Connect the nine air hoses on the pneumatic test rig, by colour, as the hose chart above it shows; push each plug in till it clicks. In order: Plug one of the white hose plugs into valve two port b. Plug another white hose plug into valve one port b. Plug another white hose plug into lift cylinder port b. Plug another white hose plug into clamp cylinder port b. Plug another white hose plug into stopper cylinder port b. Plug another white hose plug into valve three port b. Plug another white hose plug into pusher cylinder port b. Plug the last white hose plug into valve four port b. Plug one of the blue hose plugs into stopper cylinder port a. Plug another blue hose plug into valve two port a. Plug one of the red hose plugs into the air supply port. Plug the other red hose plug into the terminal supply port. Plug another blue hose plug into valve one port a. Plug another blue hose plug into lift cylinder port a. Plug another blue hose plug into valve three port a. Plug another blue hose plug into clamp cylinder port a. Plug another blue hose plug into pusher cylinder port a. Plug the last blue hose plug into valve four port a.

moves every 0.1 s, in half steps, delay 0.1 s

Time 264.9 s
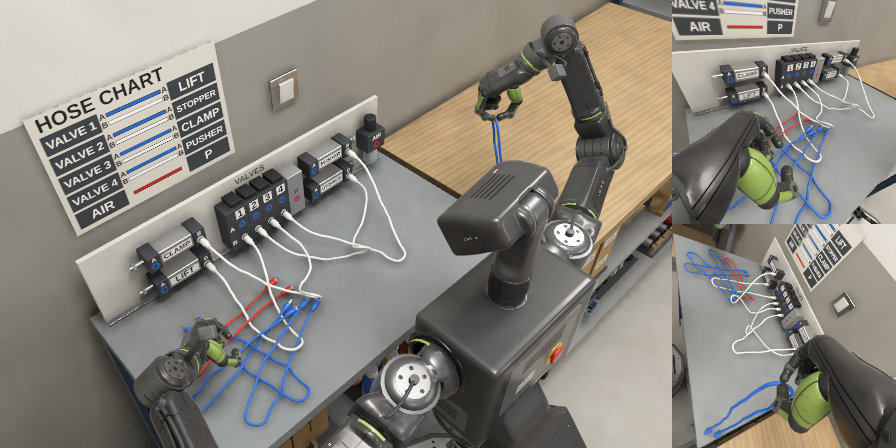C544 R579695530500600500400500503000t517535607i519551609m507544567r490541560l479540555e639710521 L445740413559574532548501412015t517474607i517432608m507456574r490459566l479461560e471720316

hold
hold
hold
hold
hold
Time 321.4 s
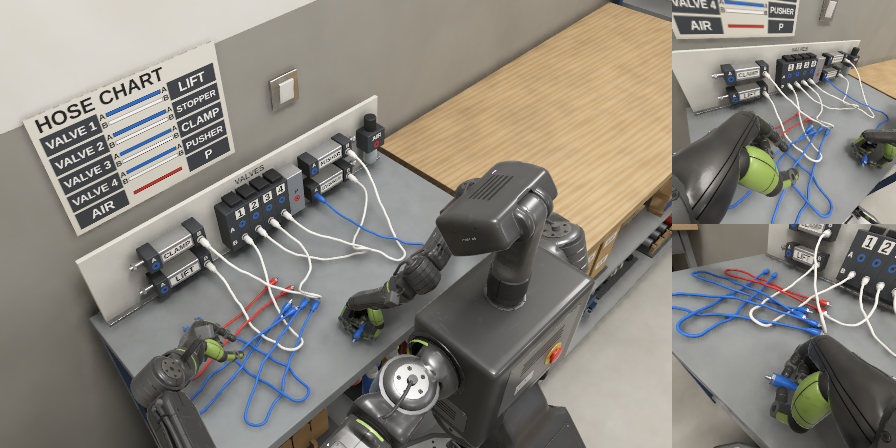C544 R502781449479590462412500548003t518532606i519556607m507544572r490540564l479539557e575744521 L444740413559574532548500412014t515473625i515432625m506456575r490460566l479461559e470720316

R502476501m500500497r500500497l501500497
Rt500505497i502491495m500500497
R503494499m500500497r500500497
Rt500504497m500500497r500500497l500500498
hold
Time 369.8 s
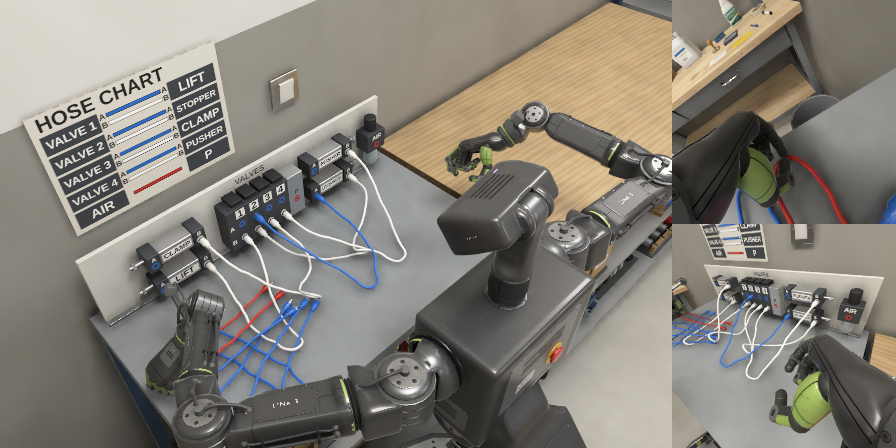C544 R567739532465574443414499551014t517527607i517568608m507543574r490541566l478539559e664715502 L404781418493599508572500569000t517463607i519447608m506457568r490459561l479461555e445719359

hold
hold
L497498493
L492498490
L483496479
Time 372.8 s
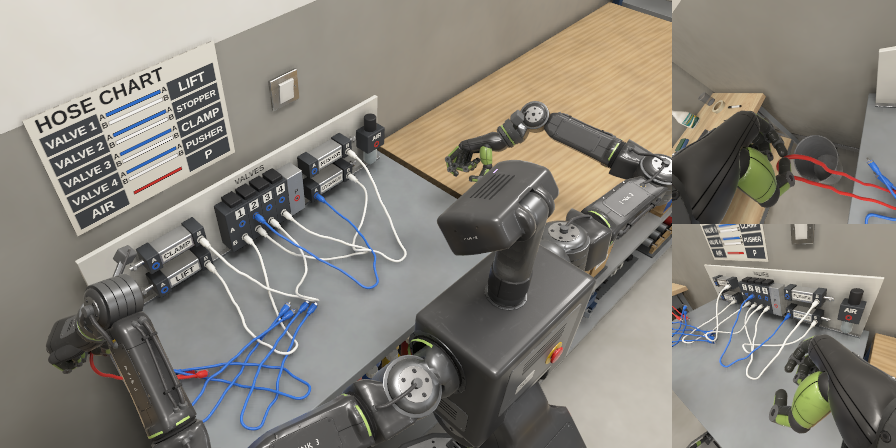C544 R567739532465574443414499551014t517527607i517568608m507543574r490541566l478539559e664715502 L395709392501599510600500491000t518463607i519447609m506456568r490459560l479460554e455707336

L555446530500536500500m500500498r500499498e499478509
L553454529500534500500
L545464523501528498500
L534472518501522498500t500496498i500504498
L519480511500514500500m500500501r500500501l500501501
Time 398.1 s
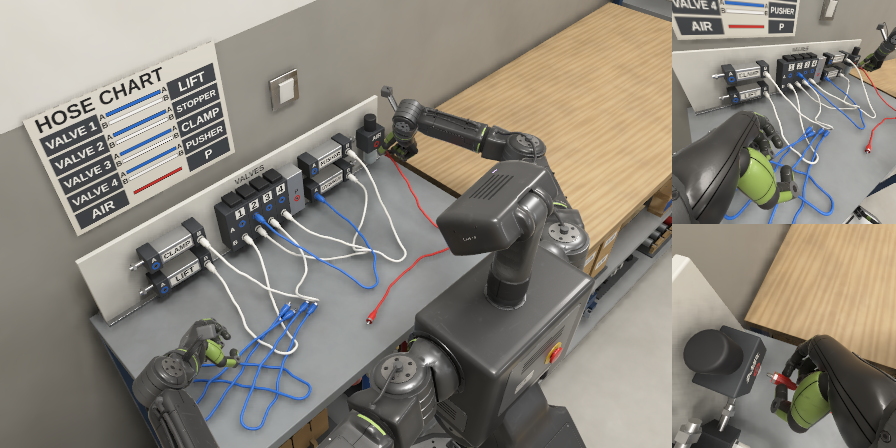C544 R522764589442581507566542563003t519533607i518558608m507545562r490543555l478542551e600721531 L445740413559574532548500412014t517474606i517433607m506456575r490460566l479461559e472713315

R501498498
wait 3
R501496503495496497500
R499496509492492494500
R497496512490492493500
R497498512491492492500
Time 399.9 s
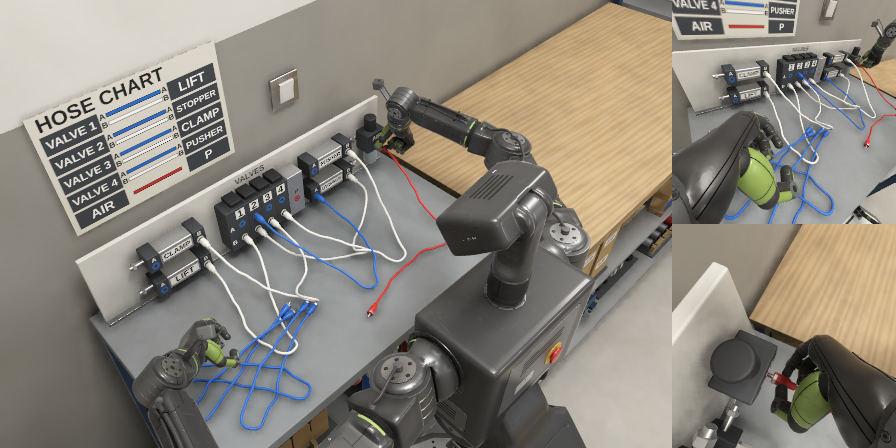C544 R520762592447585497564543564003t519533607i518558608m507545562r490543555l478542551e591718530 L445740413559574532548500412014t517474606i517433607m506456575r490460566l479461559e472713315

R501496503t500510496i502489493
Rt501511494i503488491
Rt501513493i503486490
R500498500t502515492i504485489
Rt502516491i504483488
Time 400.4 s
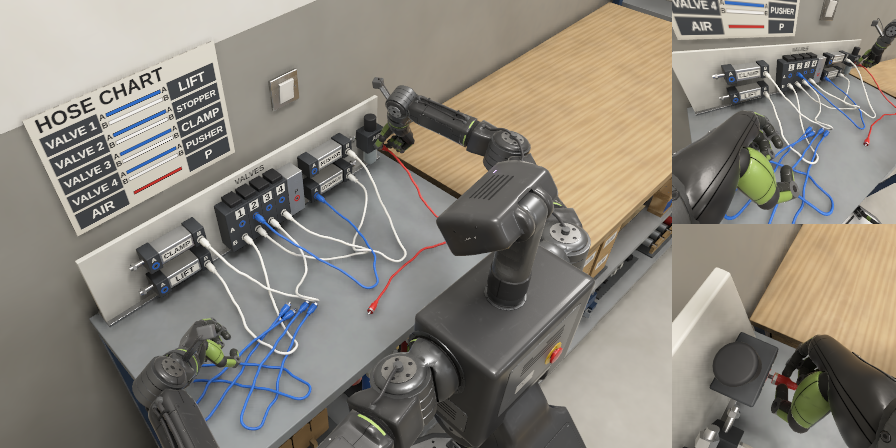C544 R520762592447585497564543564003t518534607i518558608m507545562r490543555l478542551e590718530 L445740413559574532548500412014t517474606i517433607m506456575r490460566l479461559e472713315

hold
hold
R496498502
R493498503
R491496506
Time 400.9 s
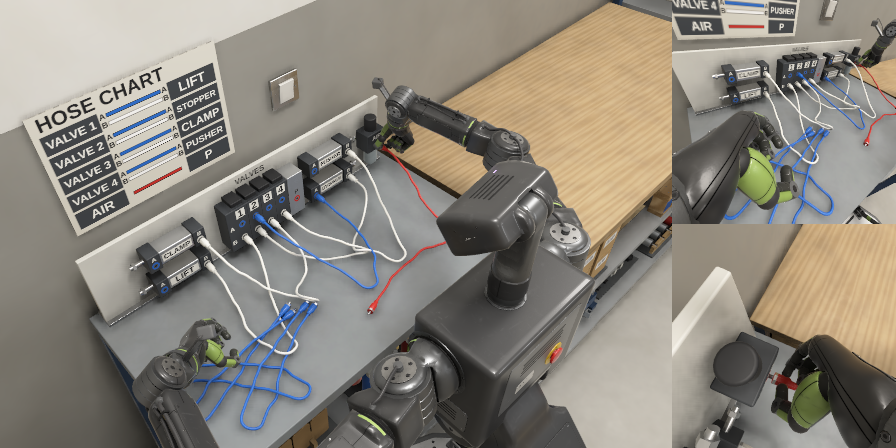C544 R520762592447585497564543564003t518534606i518558608m507545562r490543555l478542551e589718530 L445740413559574532548500412014t517474606i517433607m506456575r490460566l479461559e472713315

R490494508
R487492513 L500498500
R485494514
R486498510
R491500506
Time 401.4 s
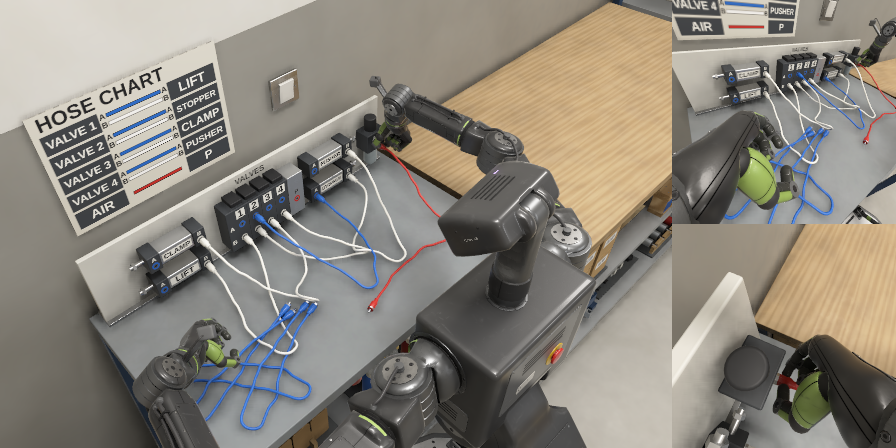C544 R518762594447585497565543563002t516534606i518558608m507545562r490543555l478542551e585718529 L445740413559574532548500412014t517474606i517433607m506456575r490460566l479461559e472713315

R491500506
hold
hold
R497500501504502505500
R502500497509504508500t505515493i504483487
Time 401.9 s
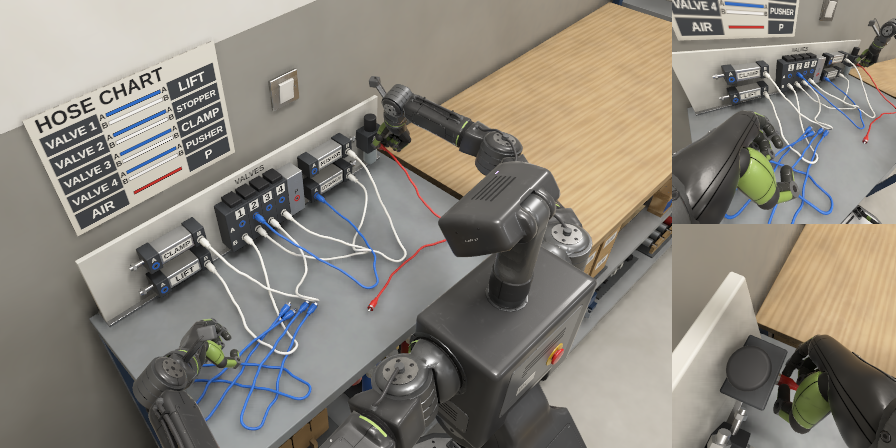C544 R518762594446584498565542563002t516534606i518558608m507545562r490543555l478542551e587718529 L445739412559574532548500412014t517474606i517433607m506456575r490460566l479461559e472713315

R505502496509504508500
R506500495506504509500e531500504
R506500495504502505500
Rt503511496i503486490
R504498498t502508497i502489492
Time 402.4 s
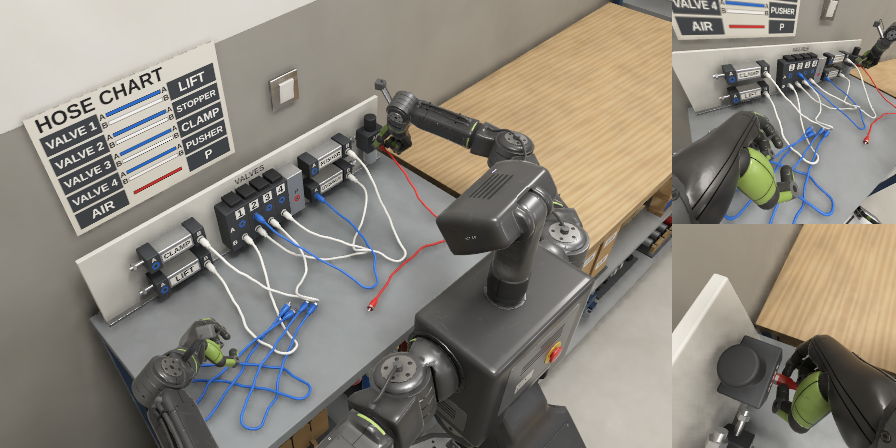C544 R518762594441581505564543564002t517534606i518558608m507545562r490543555l478542551e593719531 L444740413559574532548500412014t517474606i517433607m506456575r490460566l479461559e472713315

Rt502510497i503487491
Rt502508497i503489493
Rt501503499i501496498
Rt500499500i500501500
Rt499497500i498503500
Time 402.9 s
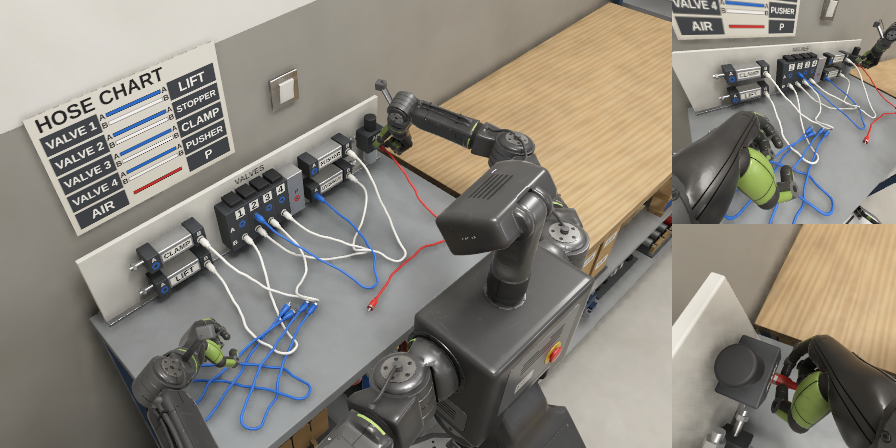C544 R519762593441581505564543564003t518533607i520558608m507545562r490543555l478542551e594719530 L445740413559574532548500412014t517474606i517433607m506456575r490460566l479461559e472713315

Rt499495500i499505500
Rt499492500i498510499m500499505r500498504l500498504
Rt499495500i498508500m500498507r500499503l500499503
Rt500498500i499504500m500499508r500498507l501498506
Rm500499507r500499503
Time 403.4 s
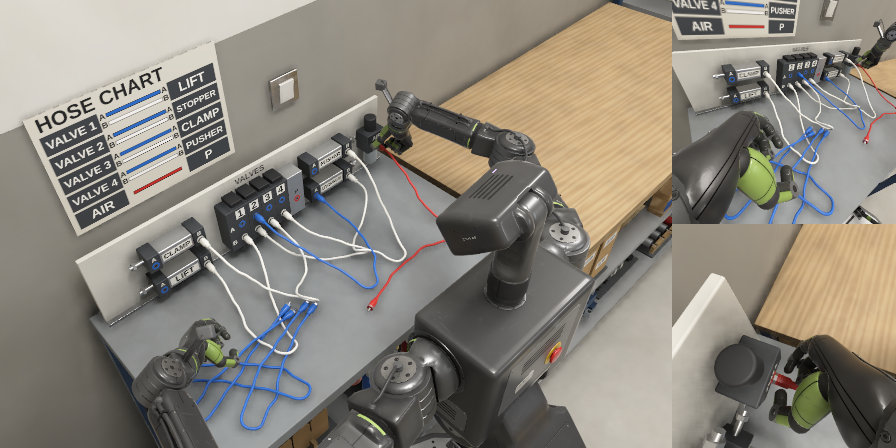C544 R519762593441581505564543564015t517525607i517568608m507544568r490542559l478541554e594719530 L445740413559574532548500412014t517474606i517433607m506456575r490460566l479461559e472713315

Rr500497504l500500503
R501496498r500498503l500500502
R504492498m500500501
R511486495r500500502l501499502
R520474489
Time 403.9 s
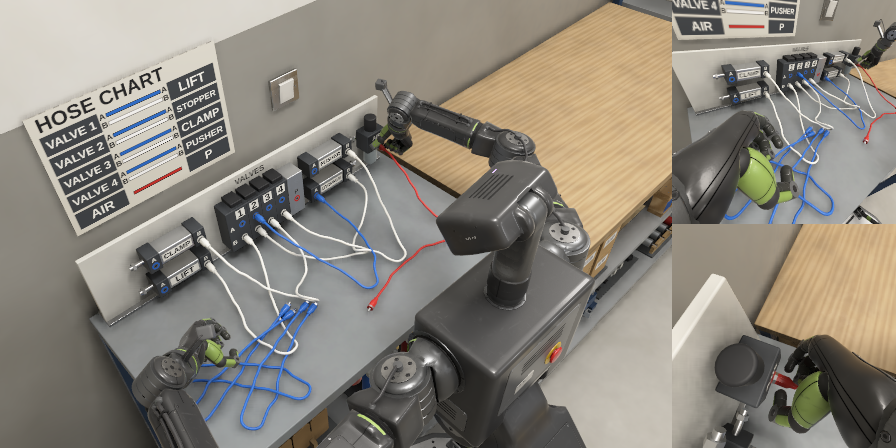C544 R519761593441581505564543564014t517526607i517568608m507543573r490539564l478540558e595719531 L445740413559574532548500412014t517474606i517433607m506456575r490460566l479461559e472713315

R525458481r500501501
R526440472502494501500r500501501
R523428463503488499500
R512430447504478498500
R499440434505468496500
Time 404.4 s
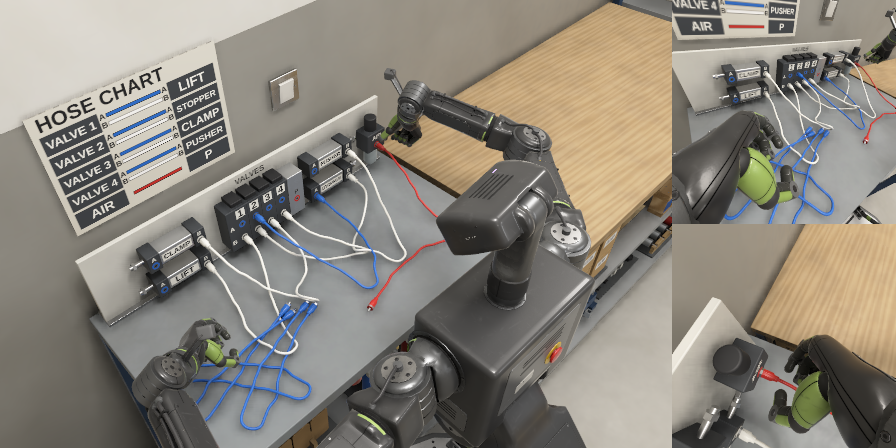C544 R525747586441581503560541568014t517526607i517568608m507543574r490540566l479539559e605714531 L445740413559574532548500412014t517474606i517433607m506456575r490460566l479461559e472713315

R493464418508460496500
R492486405509454494500e545494494
R494500396511448495500
R491508392511446495500
R490520391511448495500
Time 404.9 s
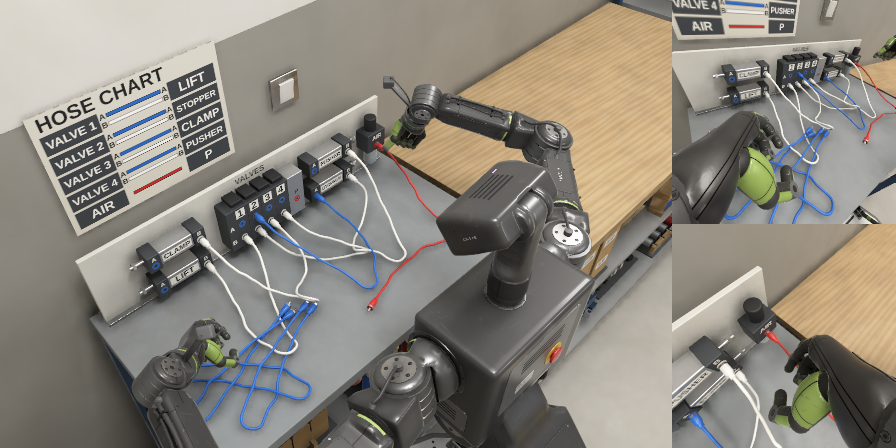C544 R523741560447584487528532591014t517526607i517568608m507543574r490540566l479539559e616713530 L445740413559574532548500412014t517474606i517433607m506456575r490460566l479461559e472713315

R488532394511448498500
R489540400510450500500
R492546402509452501500
R491550399511452502500e515516496
R490548401511452502500e507514497
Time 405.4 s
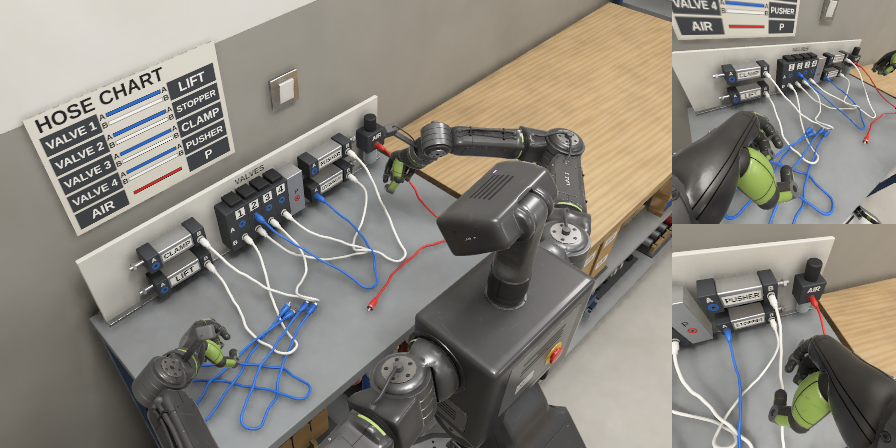C544 R521752532458587474484521596014t517526607i517568608m507543574r490540566l479539559e621718529 L445740413559574532548500412014t517474606i517433607m506456575r490460566l479461559e472713315

R486544401511448502500e500518500
R481542400511446505500e492520502
R479536400510446507500
R475534398510444507500
R478534398510446510500
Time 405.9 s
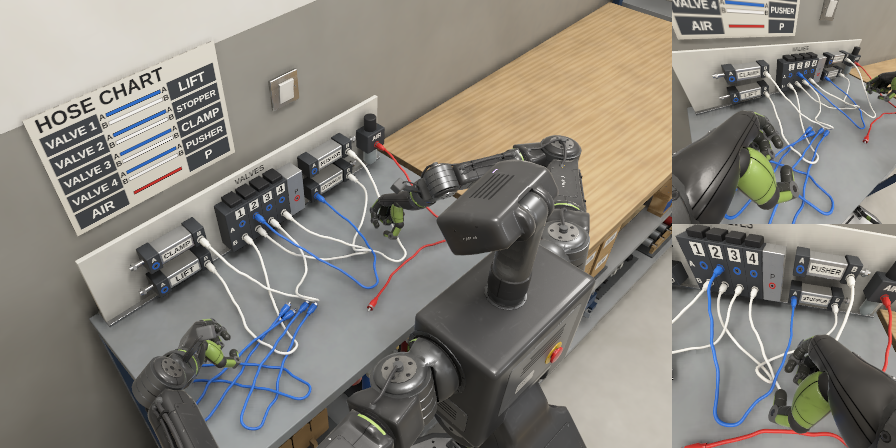C544 R516764504470589465439510578014t517526607i517568608m507543574r490540566l479539559e617723529 L445740413559574532548500412014t517474606i517433607m506456575r490460566l479461559e472713315

R487536399509452508500
R501534413505462506500
R513530429504472505500e488522499
R516522452502484504500e494514498
R511514474501492503500e498508499
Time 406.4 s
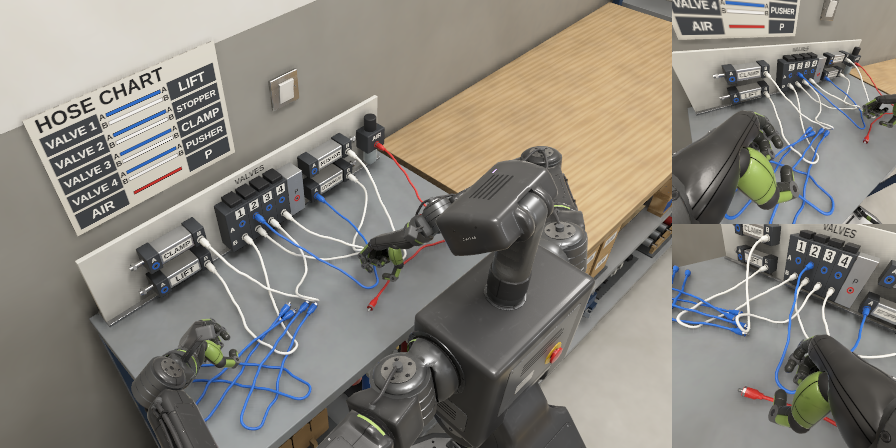C544 R515773480478590462414501551014t517526607i517568608m507543574r490540566l479539559e611730529 L445740413559574532548500412014t517474606i517433607m506456575r490460566l479461559e472713315

R507506490
R504500498
hold
hold
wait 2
R502500504
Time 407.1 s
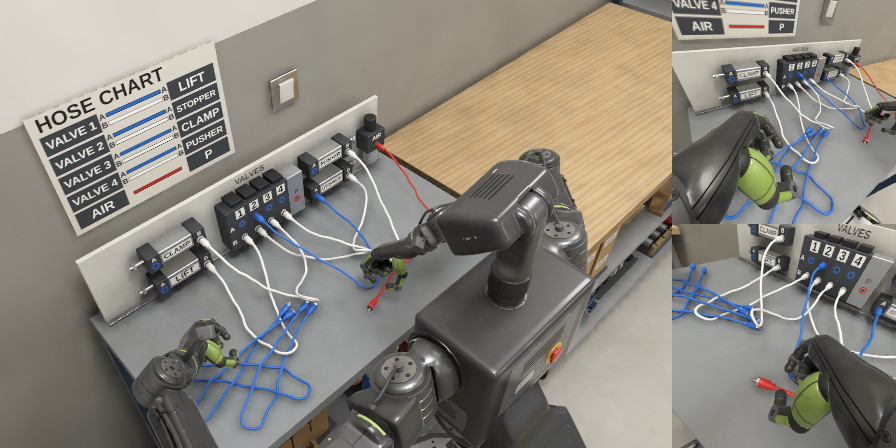C544 R516774477478590461413500549014t517526607i517568608m507543574r490540566l479539559e611730529 L445740413559574532548500412014t517474606i517433607m506456575r490460566l479461559e472712315

hold
hold
hold
R497508493
R490518486
R481532478500498500500
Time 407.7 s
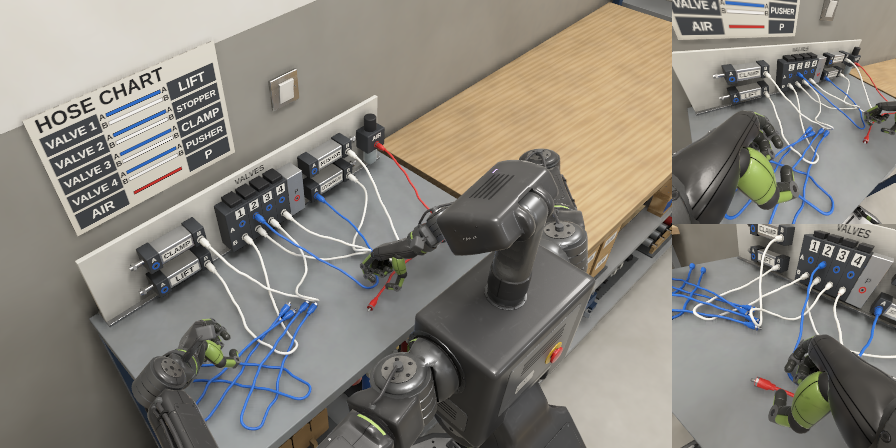C544 R516776477478590461413500549014t517526607i517568608m507543574r490540566l479539559e609732529 L445740413559574532548500412014t517474606i517433607m506456575r490460566l479461559e472712315

R478542475
R485540480
R493532488501500498500
R501520496
R503512499
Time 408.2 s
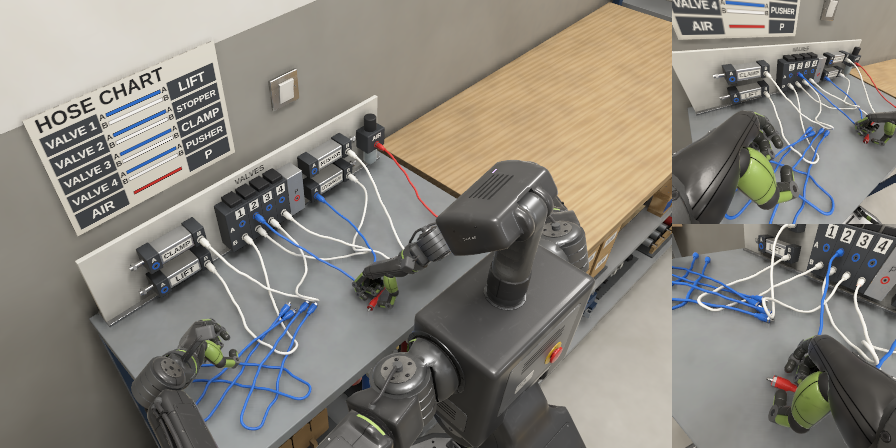C544 R511786472480590461412501548014t517526607i517568608m507543574r490540566l479539559e603740527 L444740413559574532548500412014t517474606i517433607m506456575r490460566l479461559e472712315

hold
Rm499501501
Rt500505500i500495500
Rm500500501
Ri500495500m500500501
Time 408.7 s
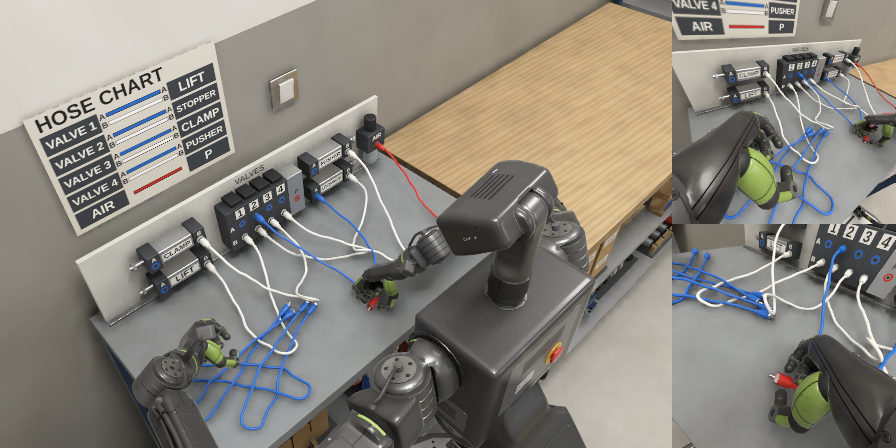C544 R511786472479590462412500548011t517528607i517565608m506544573r490540566l479539559e603740527 L445740413559574532548500412014t517474606i517433607m506456575r490460566l479461559e472712315

Ri501495500
Rt500501500i501495500
Rt500502500i501494500
Rt500503500i500494500
Rt500502499i500496498
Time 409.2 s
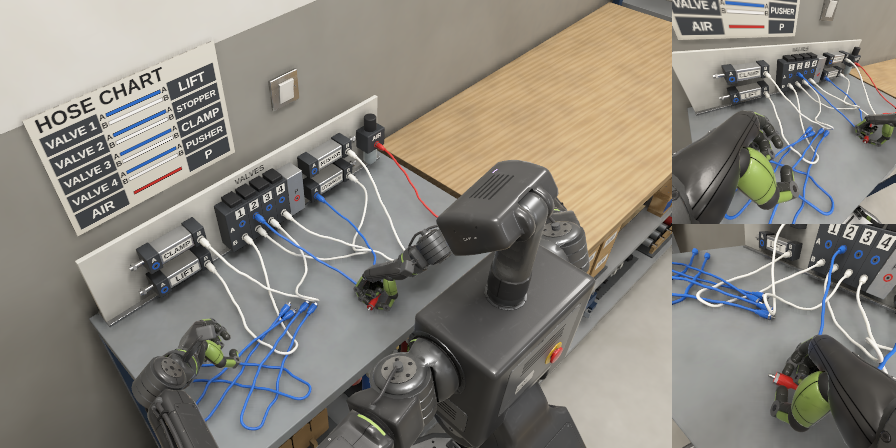C544 R511786472479590462412500548004t517532607i518559609m506543573r490540566l479539559e603740527 L445740413559574532548500412014t517474606i517433607m506456575r490460566l479461559e472712315

Rt501510495i502490494m500500498r500500498l500500498
Rt502517491i503484490m500500497r500500497l501500497
Rt502519490i504483489m500500497
Ri503483489m500500497r500500497l501501497
R503500499499500502500m500500497r500500497
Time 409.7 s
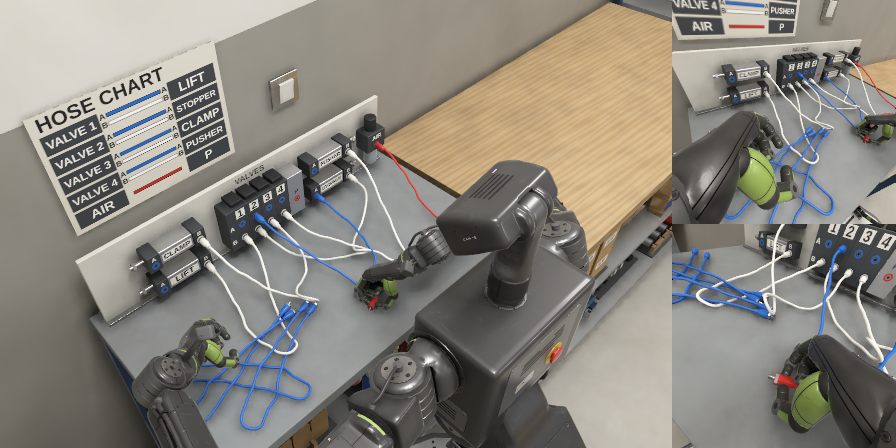C544 R511787472479590462412500548001t517534606i519557608m506543570r490540564l479539557e603740527 L445740413559574532548500412014t517474606i517433607m506456575r490460566l479461559e472712315

Rm500500497l500500498
Rm500500497r500500497l500500498
hold
R502498501m500500497r500501497l500501498
R502492501
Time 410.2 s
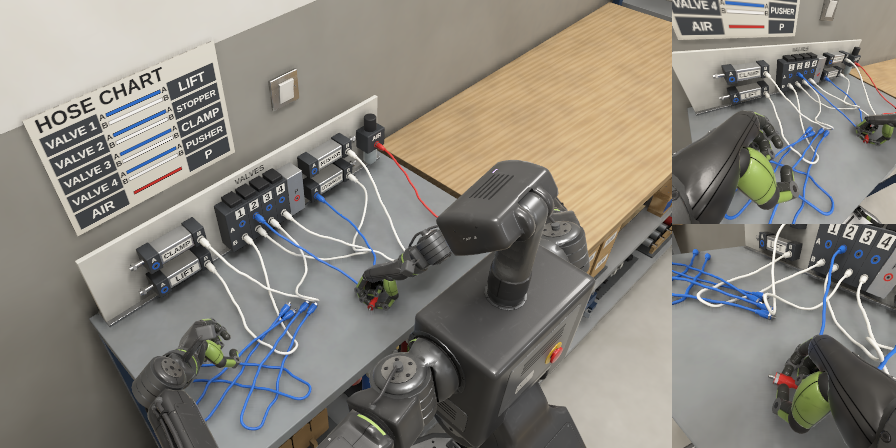C544 R512787472479590461412500548001t517534606i519557608m506544566r490540559l479540553e604740527 L445740413559574532548500412014t517474606i517433607m506456575r490460566l479461559e472712315

R502484501
R500470500m500501498r500501498l500501498
R500460500e492472509
R503464499
R503476499
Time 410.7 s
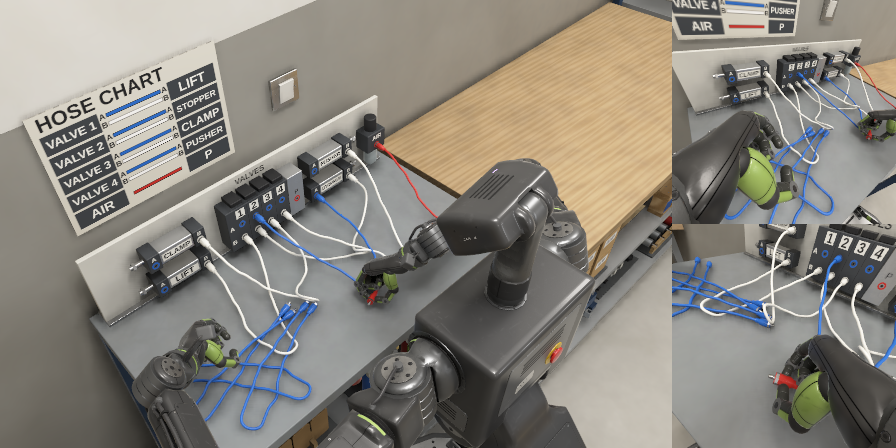C544 R511779472479590462412500548002t517534606i519557608m506544563r490542556l478541551e602736529 L445740413559574532548500412014t517474606i517433607m506456575r490460566l479461559e472713315

R503488499m500501500r500502499
hold
R502498501
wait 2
R497496505500502500500
R489492512500508500500
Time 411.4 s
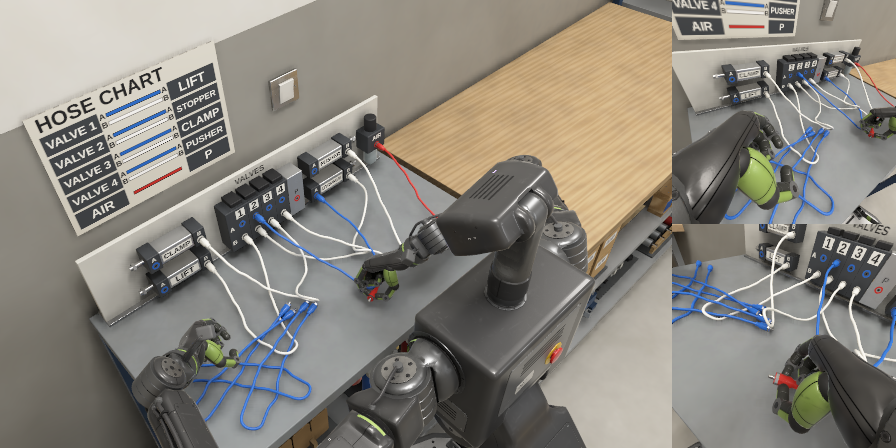C544 R511778472479590461412500548002t517534606i519557608m506545563r490543556l478541551e602735529 L445740413559574532548500412014t517474606i517433607m506456575r490460566l479461559e472713315

R474484524500520500500
R461474536500532500500
R452464542499546502500
R448458544499556502500e427490493
R448454547499562502500e417484489
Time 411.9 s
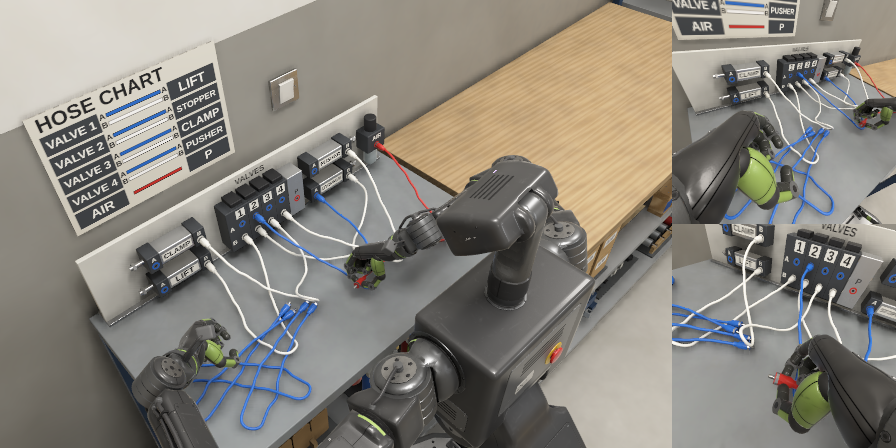C544 R501772481468589468430500572002t517534606i519557608m506545563r490543556l478541551e590734528 L445740413559574532548500412014t517474606i517433607m506456575r490460566l479461559e472713315

R455456552500564500500e420484486
R462460559502562501500e429486483
R464464567502560501500e438482484
R466468571500560500500
R467468569500558500500
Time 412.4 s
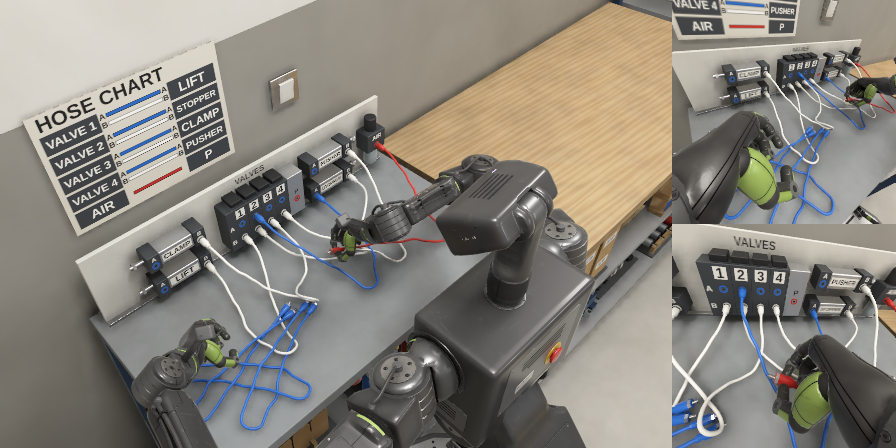C544 R488761498456589491481501598002t517534606i519557608m506545563r490543556l478541551e572730524 L444740413559574532548500412014t517474606i517433607m506456575r490460566l479461559e472713315

R467462572497558501500
R470462572489558502500e455466481
R472464576478560507500e466458486
R474474577469560513500e467474485
R478506575466560518500
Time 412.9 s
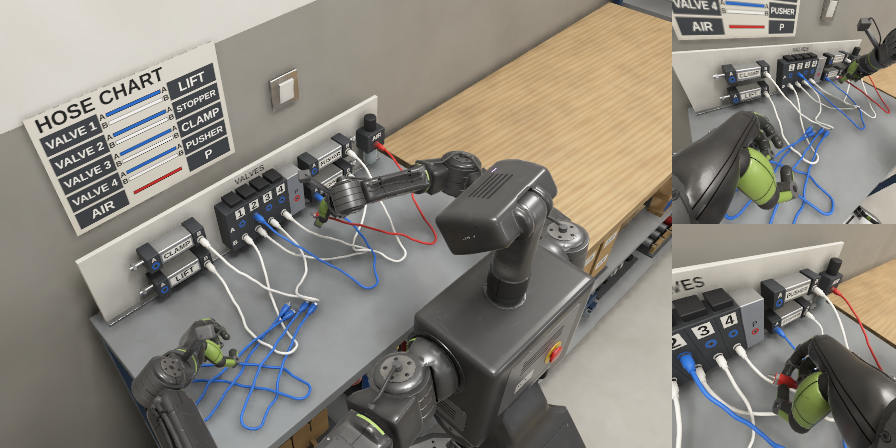C544 R478752518453588505536514592002t517534606i519557608m506545563r490543556l478541551e560723519 L444740413559574532548500412014t517474606i517433607m506456575r490460566l479461559e472713315

R481536567469554520500
R482558558476542517500
R482564548483530515500
R480552540490518510500
R481532531497508505500
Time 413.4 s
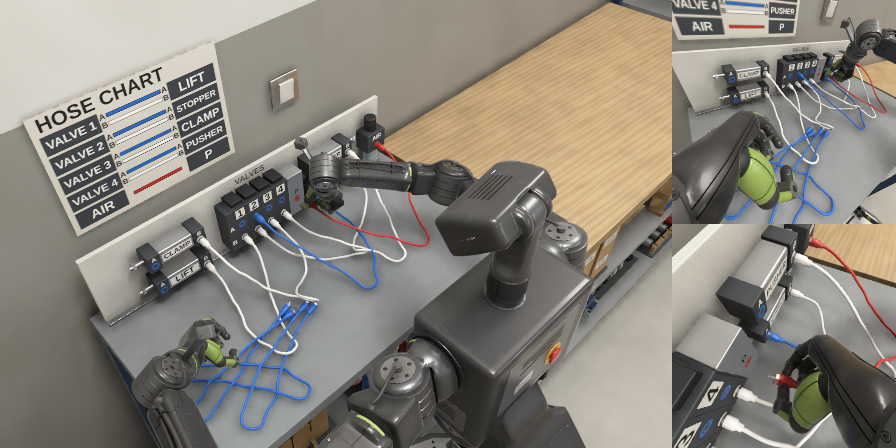C544 R471765535443582506565541564002t516534606i519557608m506545563r490543556l478541551e556730515 L444740413559574532548500412014t517474606i517433607m506456575r490460566l479461559e472713315

R488516518
R494506508502500501500
R499500504
hold
hold
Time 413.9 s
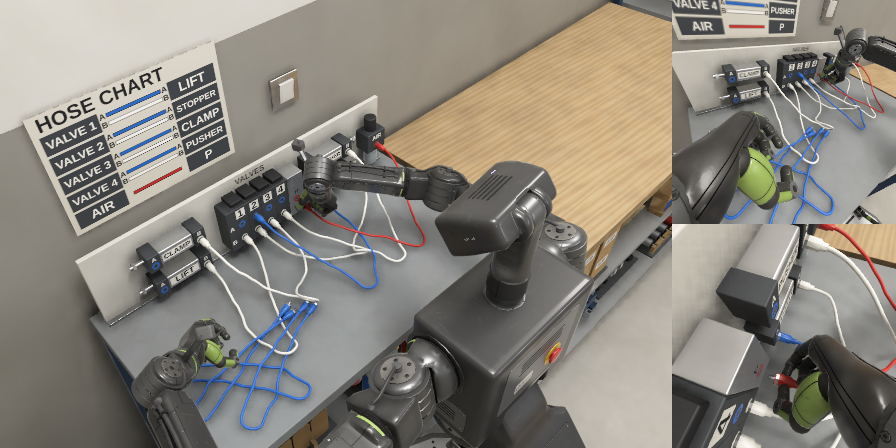C544 R468768538442581506565542563002t516534606i519557608m506545563r490543556l478541551e555731514 L445740413559574532548500412014t517474606i517433607m506456575r490460566l479461559e472713315

hold
hold
hold
R504496498
hold
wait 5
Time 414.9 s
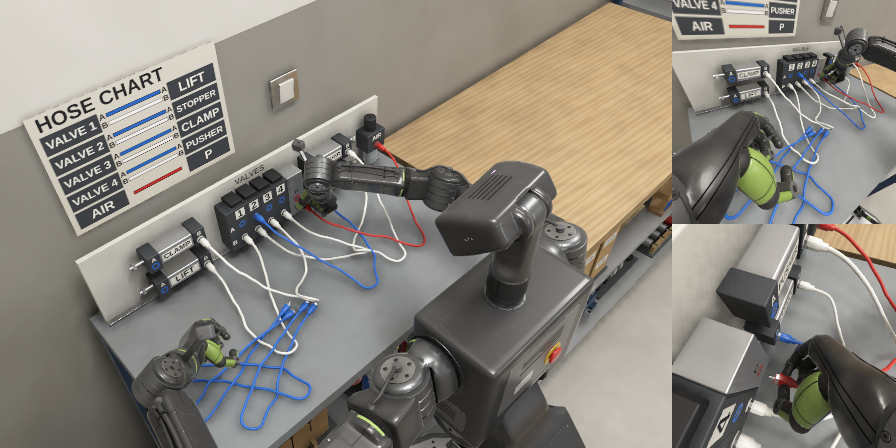C544 R468768538442581506565542563002t516534606i519557608m506545563r490543556l478541551e555731514 L444740413559574532548500412014t517474606i517433607m506456575r490460566l479461559e472713315

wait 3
Rt504518490
hold
R502498501498504499500
R498500506493508495500
R494500508490512493500
R496502509490514493500
R497502508493510495500
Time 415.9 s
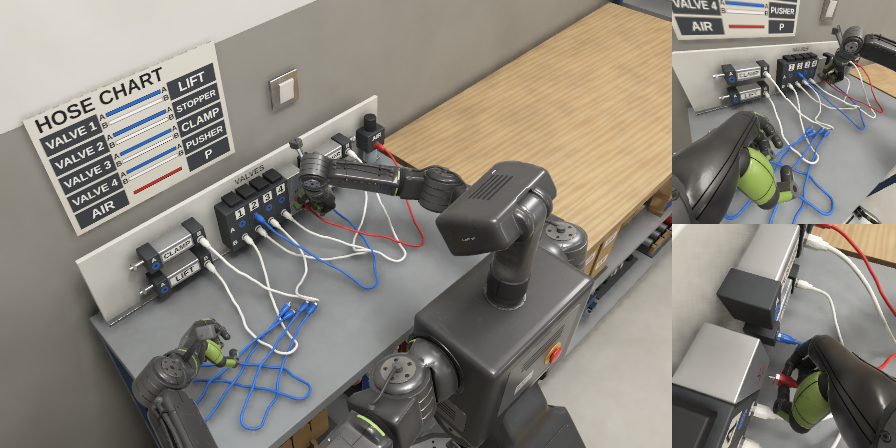C544 R467769540445583506571543556002t516534606i519557608m506545563r490543556l478541551e549728510 L444740413559574532548500412014t517474606i517433607m506456575r490460566l479461559e472713315

R497500508497506498500
R498496506
R501494503
R501492503
R501490503
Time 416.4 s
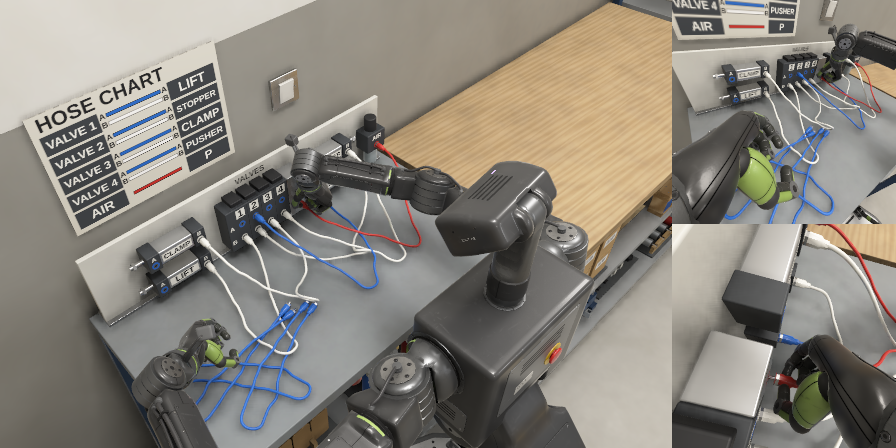C544 R467769541447585506574542552002t516534606i519557608m506545563r490543556l478541551e547727507 L445740413559574532548500412014t517474606i517433607m506456575r490460566l479461559e472713315

R501490503
R501492503
R502492501
R502492501
R501492503
